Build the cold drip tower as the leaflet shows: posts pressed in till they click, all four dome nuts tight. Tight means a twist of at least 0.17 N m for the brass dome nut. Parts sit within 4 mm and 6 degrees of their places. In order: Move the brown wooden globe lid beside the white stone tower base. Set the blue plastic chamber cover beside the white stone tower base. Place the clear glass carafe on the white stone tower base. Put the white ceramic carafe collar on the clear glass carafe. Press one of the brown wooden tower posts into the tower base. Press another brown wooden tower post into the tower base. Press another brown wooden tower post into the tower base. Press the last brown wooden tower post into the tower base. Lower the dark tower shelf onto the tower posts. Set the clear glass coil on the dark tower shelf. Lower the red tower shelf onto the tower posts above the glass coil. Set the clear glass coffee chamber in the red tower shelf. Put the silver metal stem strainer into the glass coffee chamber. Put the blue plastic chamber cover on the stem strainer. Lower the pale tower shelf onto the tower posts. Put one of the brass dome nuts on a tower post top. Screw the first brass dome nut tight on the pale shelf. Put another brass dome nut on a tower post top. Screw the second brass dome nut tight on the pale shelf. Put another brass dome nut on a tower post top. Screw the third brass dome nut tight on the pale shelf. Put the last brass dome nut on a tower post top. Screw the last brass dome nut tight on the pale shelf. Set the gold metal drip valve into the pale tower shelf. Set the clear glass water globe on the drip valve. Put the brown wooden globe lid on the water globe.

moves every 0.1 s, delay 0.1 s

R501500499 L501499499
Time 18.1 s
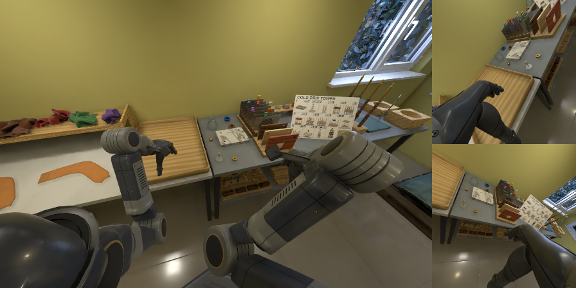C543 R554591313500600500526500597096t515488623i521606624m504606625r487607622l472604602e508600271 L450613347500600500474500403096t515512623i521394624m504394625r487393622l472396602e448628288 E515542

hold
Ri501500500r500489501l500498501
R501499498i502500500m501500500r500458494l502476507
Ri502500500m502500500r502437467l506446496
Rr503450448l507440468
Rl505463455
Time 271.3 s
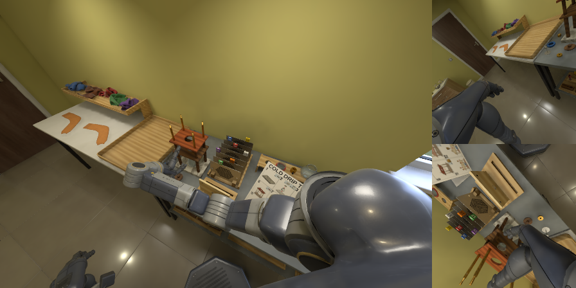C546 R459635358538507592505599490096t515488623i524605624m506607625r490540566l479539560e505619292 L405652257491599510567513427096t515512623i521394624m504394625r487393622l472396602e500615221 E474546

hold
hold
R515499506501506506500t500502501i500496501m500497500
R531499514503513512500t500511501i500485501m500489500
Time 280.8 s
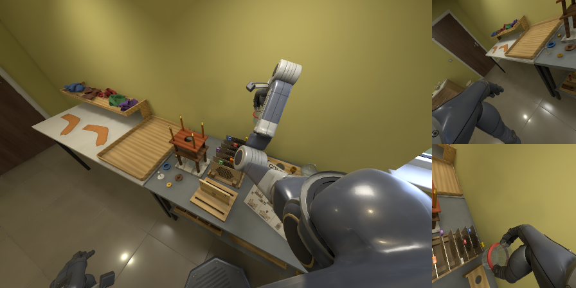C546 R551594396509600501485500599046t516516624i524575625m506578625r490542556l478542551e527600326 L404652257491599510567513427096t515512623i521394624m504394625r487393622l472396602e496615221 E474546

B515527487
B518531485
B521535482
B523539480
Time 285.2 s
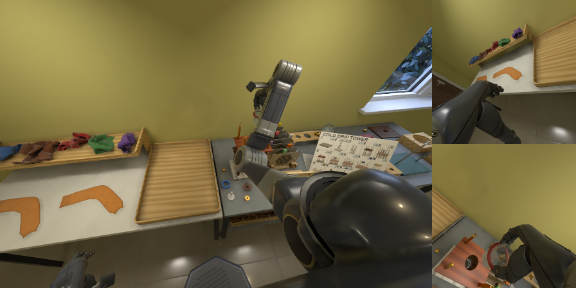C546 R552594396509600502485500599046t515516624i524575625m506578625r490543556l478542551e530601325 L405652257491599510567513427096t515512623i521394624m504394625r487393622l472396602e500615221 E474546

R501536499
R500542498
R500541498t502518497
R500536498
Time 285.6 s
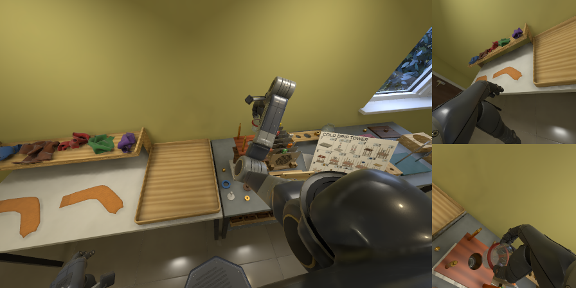C546 R552611396509600501485500599046t515516624i524575625m506578625r490543556l478542551e530611317 L405652257491599510567513427096t515512623i521394624m504394625r487393622l472396602e500615220 E474546

R500529498
R499521498501500500500
R499510499
hold
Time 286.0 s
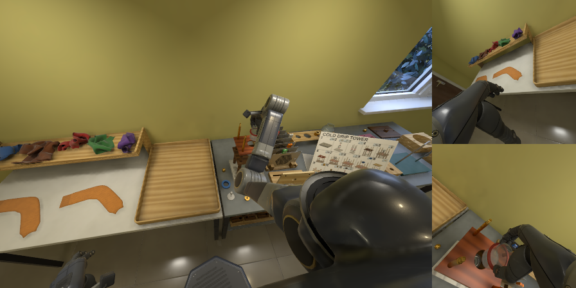C546 R552624396509600502485500599046t515516624i524575625m506578625r490543556l478542551e530616312 L405652257491599510567513427096t515512623i521394624m504394625r487393622l472396602e500615221 E474546

hold
hold
hold
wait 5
R498504498500500498500
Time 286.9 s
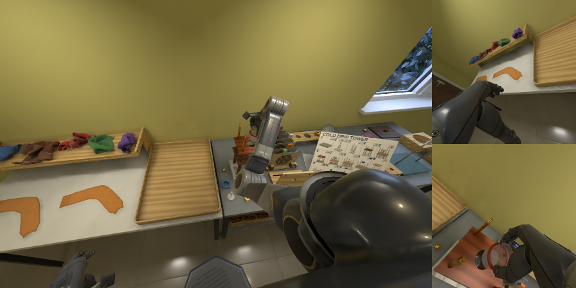C546 R552623396509600502485500599046t515516624i524575625m506578625r490543556l478542551e530616312 L405652257491599510567513427096t515512623i521394624m504394625r487393622l472396602e500615221 E474546

R496509498501500498500
R497510498501500499500
R499508498
R500506499
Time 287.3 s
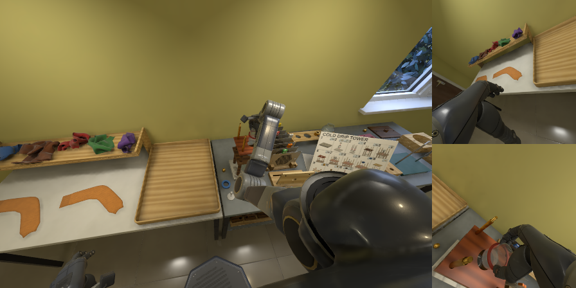C546 R552628396511599502485499599046t515516624i524575625m506578625r490543556l478542551e530618309 L405652257491599510567513427096t515512623i521394624m504394625r487393622l472396602e500615221 E474546

R500504499
hold
hold
hold
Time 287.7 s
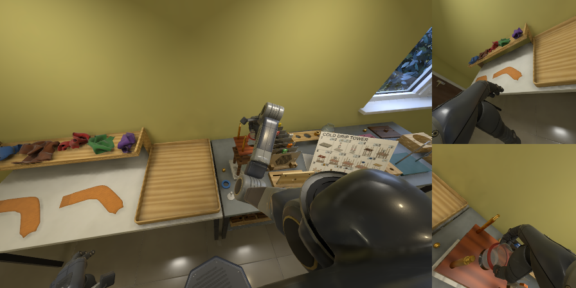C546 R552629396511599502485499599046t515516624i524575625m506578625r490543556l478542551e530619309 L405652257491599510567513427096t515512623i521394624m504394625r487393622l472396602e500615221 E474546

R499504498
R500511498
R500517499
R500520499
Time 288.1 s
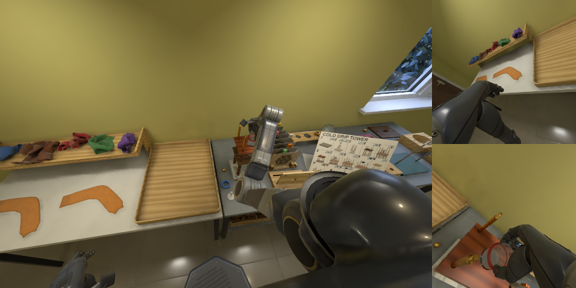C546 R552634396511599502485499599046t515516624i524575625m506578625r490543556l478542551e530620307 L405652257491599510567513427096t515512623i521394624m504394625r487393622l472396602e500615221 E474546

R499518499
R499515498
R500510498
R500507498
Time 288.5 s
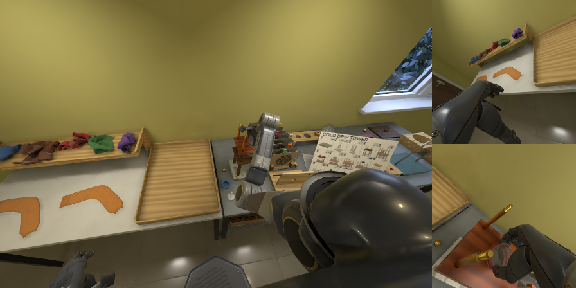C546 R552641396511599502485499599046t515516624i524575625m506578625r490543556l478542551e531623303 L405652257491599510567513427096t515512623i521394624m504394625r487393622l472396602e500615221 E474546

R500505499
R499503499
hold
Rt503518497m499491498
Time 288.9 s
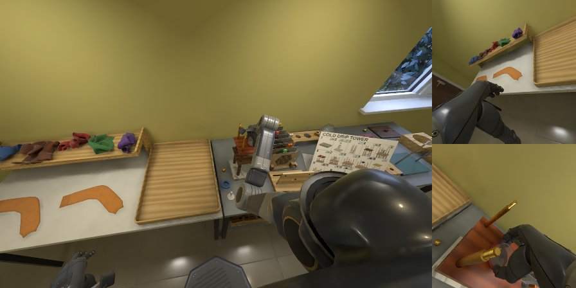C546 R552643396511599503485499599046t515516624i524575625m506578625r490543556l478542551e531623303 L405652257491599510567513427096t515512623i521394624m504394625r487393622l472396602e500615221 E474546

hold
hold
R500500499t501509499i500496500m500495499
Rt499500500i500499500m501500500
Rt499499500i500501500m501502500
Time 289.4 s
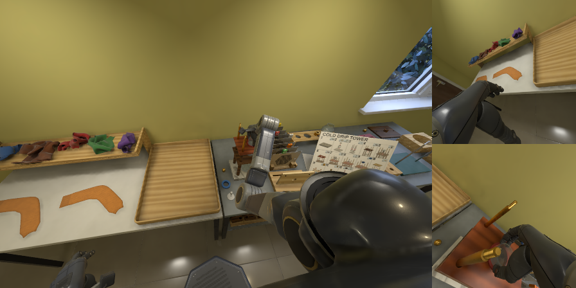C546 R552643397511599503485499599048t516514624i524576625m506579625r490543556l478542551e531623303 L405652257491599510567513427096t515512623i521394624m504394625r487393622l472396602e500615221 E474546

Rt499498500i500503500m500503500
Rt500497500i500504500m500504500
R500499498t500493500i500509500m500507500r500499502l500499501
Rt500492500i500509500m500507500r500498504l501498505
Ri500507500r500499503l500499503
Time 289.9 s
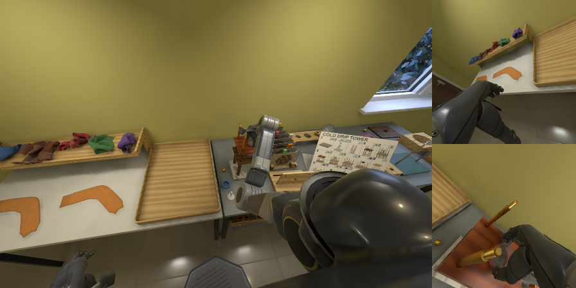C546 R552643396511599502485499599060t515509624i524583625m506585625r490542557l478541552e531623303 L405652257491599510567513427096t515512623i521394624m504394625r487393622l472396602e500615221 E474546

Rr500499506l501498503
Rl501498503
Rr500499505
Rr500500502
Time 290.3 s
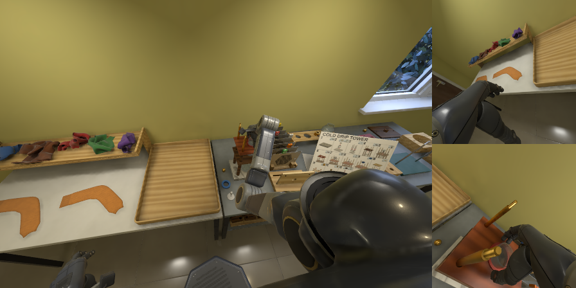C546 R552643396511599503485499599068t515505624i524588625m506588625r490540564l479538557e531623303 L405652257491599510567513427096t515512623i521394624m504394625r487393622l472396602e500615221 E474546

Rr500500502l500500501
Rt500501500
R500498499l500501501
hold
R500490499l500501501
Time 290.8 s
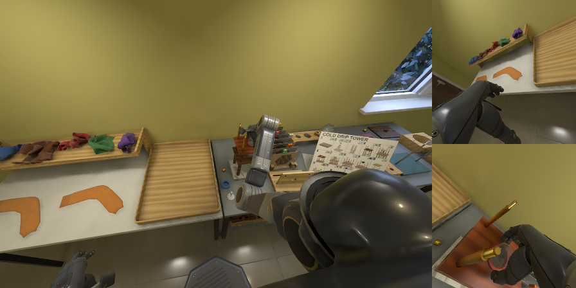C546 R552643396511599503485499599068t515505624i524588625m506588625r490540566l479539559e531623303 L405652257491599510567513427096t515512623i521394624m504394625r487393622l472396602e500615221 E474546

R499475498
R499459498
R499447498e494480524
R500445488500503500500
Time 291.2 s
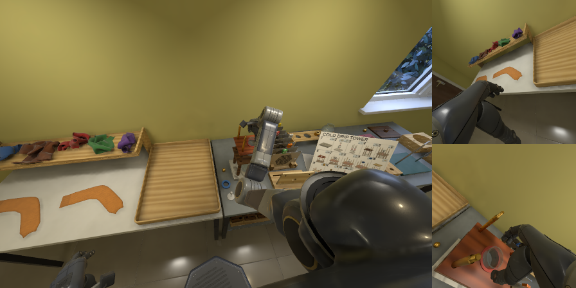C546 R552627396511599503485499599068t515505624i524588625m506588625r490540566l478539559e529618310 L405652257491599510567513427096t515512623i521394624m504394625r487393622l472396602e500615221 E474546

R500453471500507500500
R500470454500512501500
R500489442500517502500
R496510440500520502500
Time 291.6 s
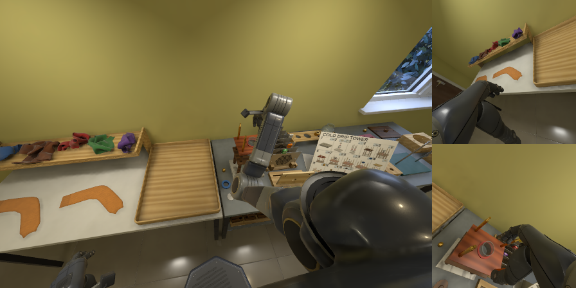C546 R552613378510599502503498600068t515505624i524588625m506588625r490540566l478539559e527620306 L405652257491599510567513427096t515512623i521394624m504394625r487393622l472396602e500615221 E474546

R488528446500520502500
R482542456500520503500
R479550468500521503500
R478555476500521502500
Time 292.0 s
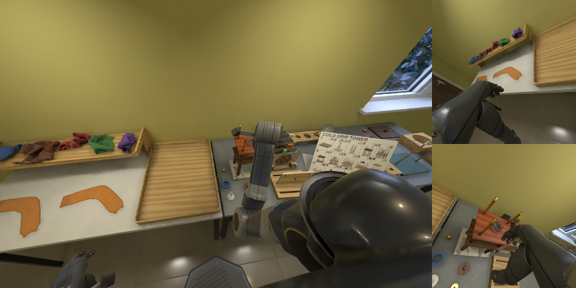C546 R545630360506600501534497594068t515505624i524588625m506588625r490540566l478539559e530633279 L405652257491599510567513427096t515512623i521394624m504394625r487393622l472396602e500615221 E474546

R477557482500520502500
R476557484500520502500
R475557485500521502500
R476557485501521503500
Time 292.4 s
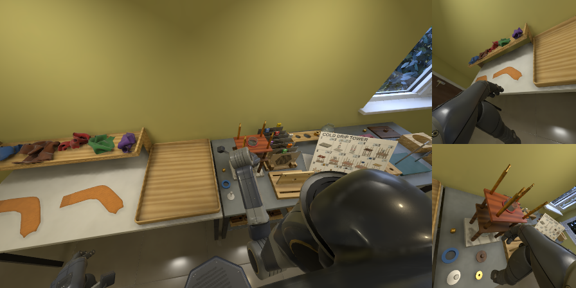C546 R534656352504600499561498579068t515505624i524588625m506588625r490540566l478539559e540635263 L405652257491599510567513427096t515512623i521394624m504394625r487393622l472396602e499615221 E474546

R476556485501520503500
R479551487501518502500
R483545490501513502500
R488537493501508502500
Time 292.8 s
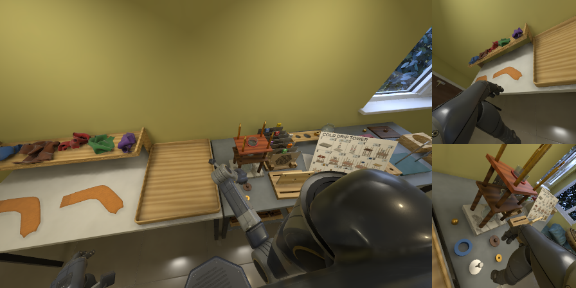C546 R525679347501600500579499561068t515505624i524588625m506588625r490540566l478539559e542635262 L405652257491599510567513427096t515512623i521394624m504394625r487393622l472396602e500615221 E474546

R495529496
R499519498
hold
hold
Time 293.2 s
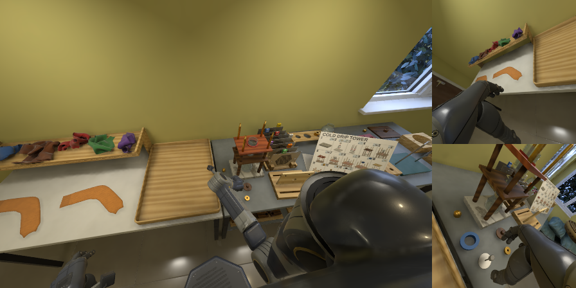C546 R523688346500600501581500558068t515505624i524588625m506588625r490540566l478539559e542635262 L405652257491599510567513427096t515512623i521394624m504394625r487393622l472396602e500615221 E474546

R500499499
hold
R500502499t500509500i500492500m500492500
R499507499499500500500t500513500i500488500m500488500
R499513499t500512500i500488500m500488500
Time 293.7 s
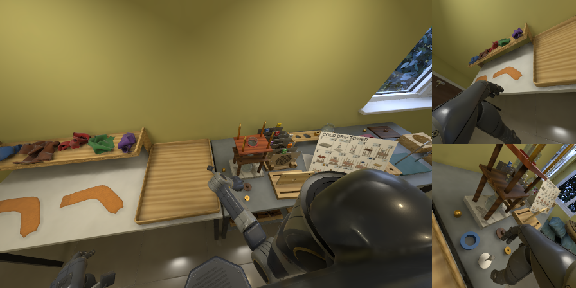C546 R523689346500600500581500558059t515510624i524583626m506584625r490540566l478539559e541635262 L405652257491599510567513427096t515512623i521394624m504394625r487393622l472396602e500615221 E474546

R500518500t500510500i500489500m500489500
R500518499t500507499i499496499m500496499r500500499l501500499
R500515499t499500500i500497500m500498500r500499500l501500500
R500510499t499500500i500499500m500499500r500499500
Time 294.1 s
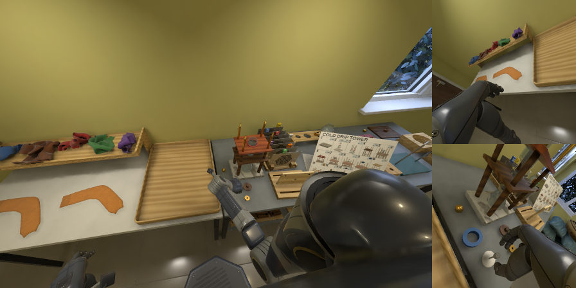C546 R523697346500600499581500558035t515522624i523572625m506572625r490540566l479539559e541635263 L405652257491599510567513427096t515512623i521394624m504394625r487393622l472396602e500615221 E474546

R500507499t501513497i500492499m500492498r500500498l500500499
R500504500t500502500i500499500m500498500r500501500l500500501
Rt501507499i500496499m500497499r500501499l500500499
R501500499t499495502i500503501m500503502r500500501l500500501
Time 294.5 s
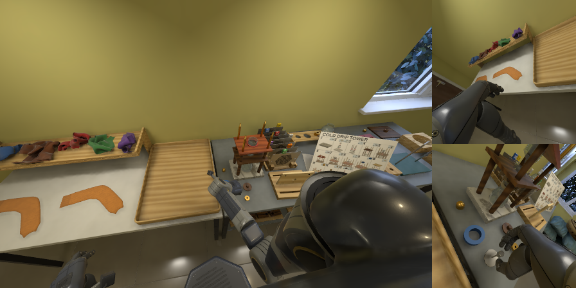C546 R523700346500600499581500558026t515527623i524568625m506568624r490540565l479539559e540635263 L405652257491599510567513427096t515512623i521394624m504394625r487393622l472396602e500615221 E474546

Rm500502501
hold
Rt500498500i500501500
Rt500506500i500495500m500495500
Ri500494500
